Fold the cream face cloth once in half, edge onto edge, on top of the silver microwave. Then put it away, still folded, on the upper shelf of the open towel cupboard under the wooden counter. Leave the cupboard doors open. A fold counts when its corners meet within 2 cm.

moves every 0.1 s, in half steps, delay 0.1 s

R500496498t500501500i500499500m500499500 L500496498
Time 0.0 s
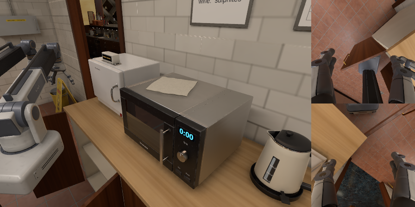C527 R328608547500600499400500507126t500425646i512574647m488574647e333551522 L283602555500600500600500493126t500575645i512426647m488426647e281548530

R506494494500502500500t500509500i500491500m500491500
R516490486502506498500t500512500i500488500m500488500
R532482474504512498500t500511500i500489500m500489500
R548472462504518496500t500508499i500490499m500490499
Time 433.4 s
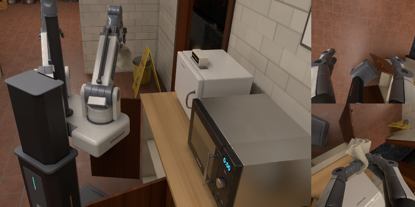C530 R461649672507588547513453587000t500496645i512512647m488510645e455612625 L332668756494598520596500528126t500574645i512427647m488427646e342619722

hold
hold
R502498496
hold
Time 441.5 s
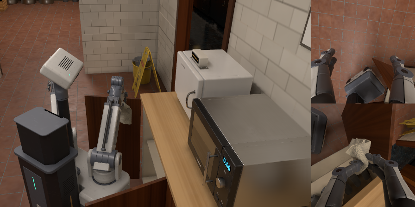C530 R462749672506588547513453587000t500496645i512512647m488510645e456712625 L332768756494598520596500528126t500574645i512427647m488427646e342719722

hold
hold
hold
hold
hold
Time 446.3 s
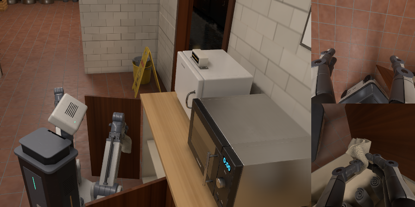C530 R462811672506588547513453587000t500496645i512512647m488510645e456774625 L333830756494598520596500528126t500574645i512427647m488427646e342781722

hold
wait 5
R507496501501500497500
R516494505500502496500
R531490510502506495500
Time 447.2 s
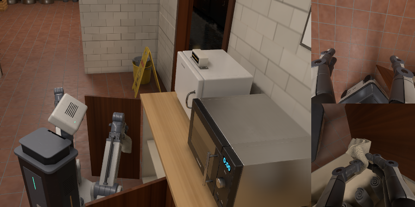C530 R463811672508588547513452587000t500496645i512512647m488510645e456774625 L333830756494598520596500528126t500574645i512427647m488427646e342781722

R542486513502508492500
R554484518503510489500
R560482521504510486500
R563484522506510483500
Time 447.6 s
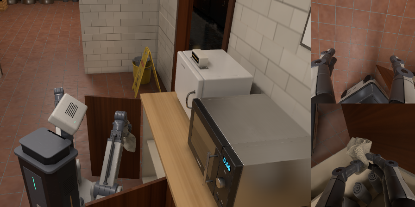C530 R472809675516587547515451586000t500496645i512512647m488510645e460772629 L333830756494598520596500528126t500574645i512427647m488427646e342781722

R565488521506512483500
R566492520508512482500
R566492520510510481500
R565494518511510480500
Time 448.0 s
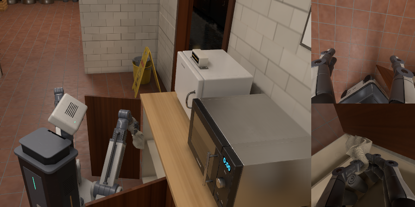C530 R487807680530582549515445582000t500496645i512512647m488510645e464773631 L333830756494598520596500528126t500574645i512427647m488427646e342781722

R565496518511510480500
R563498517513508479500
R561498518516506479500
R556500514515506482500
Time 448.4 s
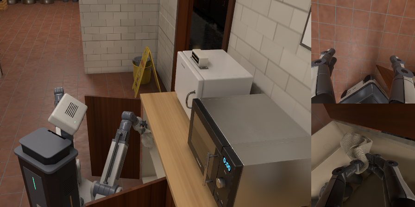C530 R500806684544572554512436576000t500496645i512512647m488511646e469778632 L333830756494598520596500528126t500574645i512427647m488427646e342781722

R548500512514506485500
R534498508510504490500
R521498504508502493500
R510498501504500495500m500477488
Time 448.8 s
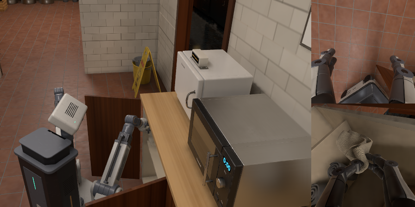C530 R510806687552563558508429570000t500497645i512512647m488511646e471782632 L333830756494598520596500528126t500574645i512427647m488427646e342781722

hold
hold
hold
hold
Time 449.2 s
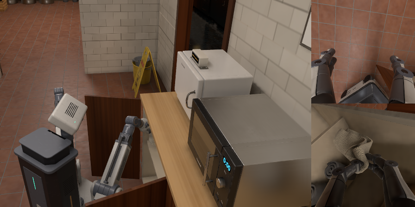C530 R510806687553561559507428569000t500497645i512512647m488511646e471782632 L333830756494598520596500528126t500574645i512427647m488427646e342781722

hold
R498498501
hold
hold
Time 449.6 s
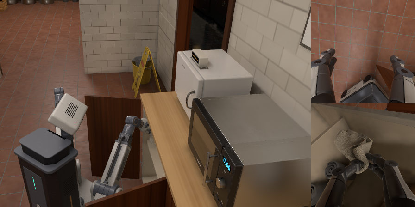C530 R510806687553561559507428569000t500497645i512512647m488511646e471782632 L333830756494598520596500528126t500574645i512427647m488427646e342781722

hold
hold
hold
hold
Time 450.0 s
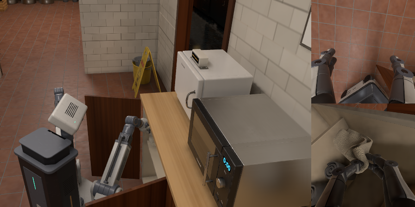C530 R510806687553562559507428569000t500497645i512512647m488511646e471782632 L333830756494598520596500528126t500574645i512427647m488427646e342781722

hold
hold
hold
hold
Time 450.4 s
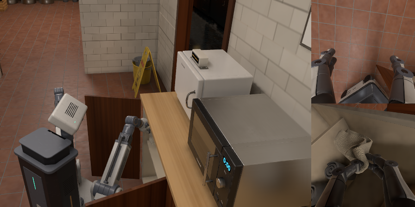C530 R510806687553562559507428569000t500497645i512512647m488511646e471782632 L333830756494598520596500528126t500574645i512427647m488427646e342781722

hold
hold
hold
hold
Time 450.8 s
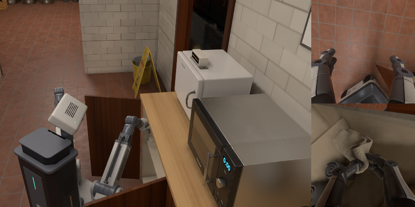C530 R510806687553562559507428569000t500497645i512512647m488511646e471782632 L333830756494598520596500528126t500574645i512427647m488427646e342781722

hold
hold
hold
hold
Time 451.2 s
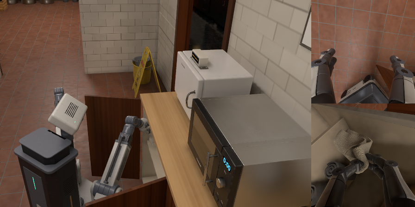C530 R510806687553562559507428569000t500497645i512512647m488511646e471782632 L333830756494598520596500528126t500574645i512427647m488427646e342781722

R503500501503498501500
R507502501504496500500
R513504502509492500500
R516506505514486501500
R520508507515482503500
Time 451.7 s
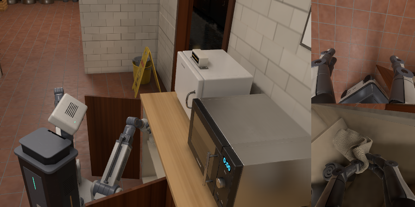C530 R512807688550559563504425566000t500497644i512512647m488511646e475785629 L333830756494598520596500528126t500574645i512427647m488427646e342781722

R522510506515478503500
R518508504514476504500
R515506498512474505500
R511502496508474507500
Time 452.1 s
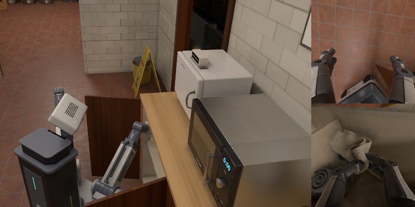C530 R516809689537553576497419558000t500497644i512512647m488511646e483790624 L333830756494598520596500528126t500574645i512427647m488427646e342781722

R509502495507474508500
R506502494505472509500
R508504493503472510500
R507504492501474511500
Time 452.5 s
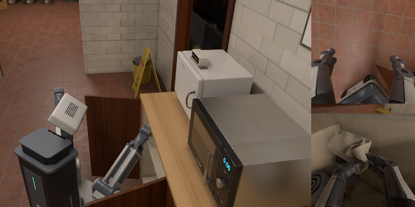C530 R517810689519551584491416553000t500497644i512513647m488511646e493791620 L333830756494598520596500528126t500574645i512427647m488427646e342781722

R507502489500474512500
R506504485498474513500
R506504483497474511500
R508506477494478510500
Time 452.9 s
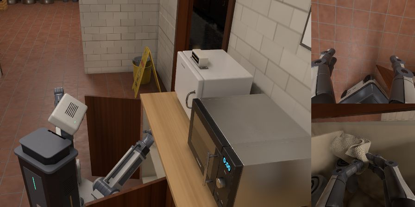C530 R518811686499552585489415552000t500497644i512513647m488511645e504791618 L333830756494598520596500528126t500574645i512427647m488427646e342781722

R509508472493482508500
R510512465491486508500
R511514459489492504500
R511516455488496502500
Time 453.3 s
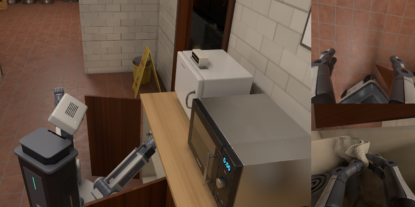C530 R519814680486556581487417555000t500497644i512512647m488511645e511790615 L333830756494598520596500528126t500574645i512427647m488427646e342781722

R510518453487498501500
R512518452484498500500
R513518454485498497500
R512516456486500496500
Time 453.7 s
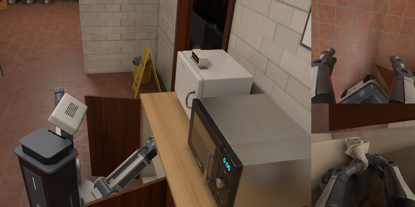C530 R522818670484564575487423563000t500497644i512512647m488510645e513790610 L333830756494598520596500528126t500574645i512427647m488427646e342781722

R509514463487500498500
R506510474490500499500
R505504484
R502500492497500499500
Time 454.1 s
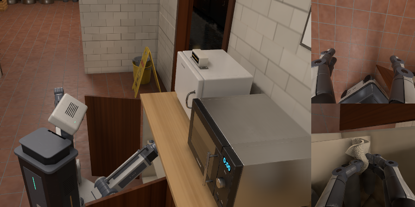C530 R523821663485570570486428568000t500497644i512512647m488510645e514790608 L333830756494598520596500528126t500574645i512427647m488427646e342781722

hold
R499498498
hold
hold
R502502495497500499500
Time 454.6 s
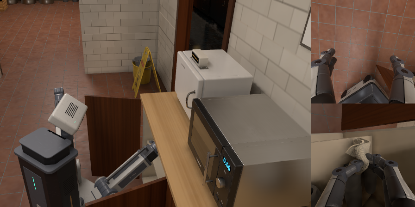C530 R523821662486570570486429569000t500497644i512512647m488510645e514790607 L333830756494598520596500528126t500574645i512427647m488427646e342781722

R503506489495500498500
R505510481489500497500
R510516473485500494500
R511522466480500493500
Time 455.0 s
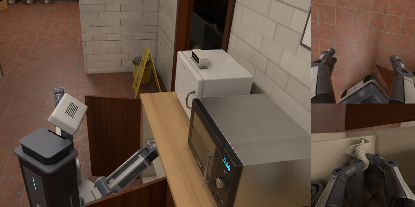C530 R525824659487575565484434573000t500497644i512512647m488510645e514789607 L333830756494598520596500528126t500574645i512427647m488427646e342781722

R512526461476500490500
R512526461473500490500
R512526461472500491500m500478489
R511526462472502491500
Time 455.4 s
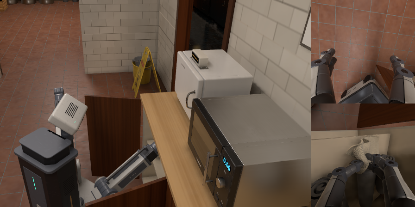C530 R527830650493586550480449584000t500497645i512512647m488510645e514789607 L333830756494598520596500528126t500574645i512427647m488427646e342781722

R510526460471502489500
R510524460471502489500
R509522463472502491500
R510520465472502491500
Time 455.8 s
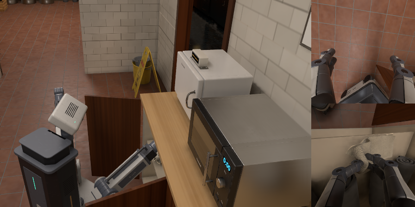C530 R529836642499595532479469593000t500496645i512512647m488510645e512790609 L333830756494598520596500528126t500574645i512427647m488427646e342781722

R510516465472502491500
R508514466473502490500
R507512468476502490500
R505508472482502492500
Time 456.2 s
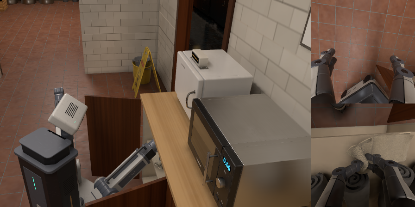C530 R531840634506599514479488597000t500496645i512511646m488510645e510791612 L333830756494598520596500528126t500574645i512427647m488427646e342781722

R505506476485500494500
R504504482489500497500
R503502489494500497500
hold
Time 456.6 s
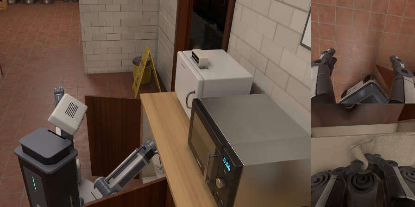C530 R532841630509599506479496598000t500496645i512511646m488509645e509791613 L333830756494598520596500528126t500574645i512427647m488427646e342781722

hold
hold
Rt500498497
Rt500480503
Rt500470506
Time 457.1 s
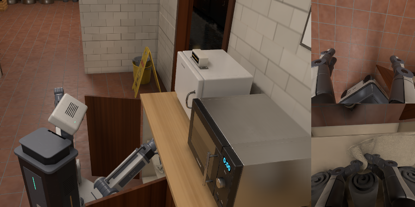C530 R532841630510599506479497598000t500487646i512503644m488503643e509791613 L333830756494598520596500528126t500574645i512427647m488427646e342781722

Rt500469504
Rt500469500
Rt500473499
Rt500481498
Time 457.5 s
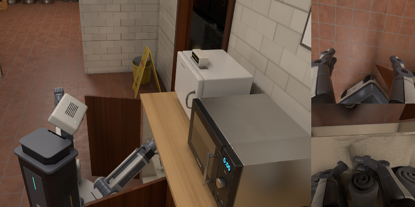C530 R532841630510599506479497598020t500450649i512486634m488489634e509791613 L333830756494598520596500528126t500574645i512427647m488427646e342781722

Rt500488499
Rt500490499
Rt500492499
Rt500492499
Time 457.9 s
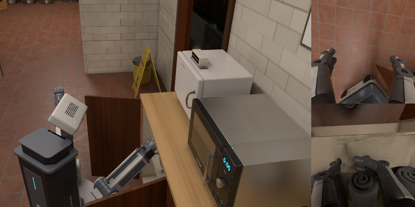C530 R532841630510599506479497598035t500435648i512486633m488488634e509791613 L333830756494598520596500528126t500574645i512427647m488427646e342781722

Rt500492498
Rt500492498
Rt500492498
hold
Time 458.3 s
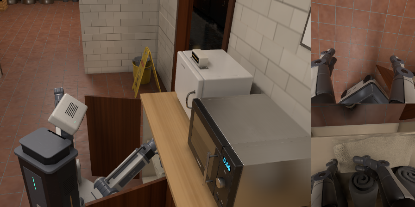C530 R532841630510599506479497598044t500426646i512486633m488488634e509791613 L333830756494598520596500528126t500574645i512427647m488427646e342781722

Rt500497499
hold
Rt500501500
R500494500
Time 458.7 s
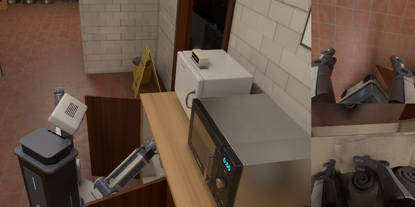C530 R532841630510599506479497598047t500424645i512486633m488488634e509791613 L333830756494598520596500528126t500574645i512427647m488427646e342781722

R498490501502500499500t500501500
R497484506508500498500
R493480513514498497500
R492476523521498497500
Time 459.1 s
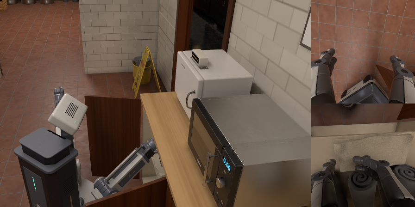C530 R532838632511599511478492597045t500425645i512486633m488488634e508790612 L333830756494598520596500528126t500574645i512427647m488427646e342781722

R490476531528496496500
R488476536532494500500
R487476542534494504500
R487474546535494510500
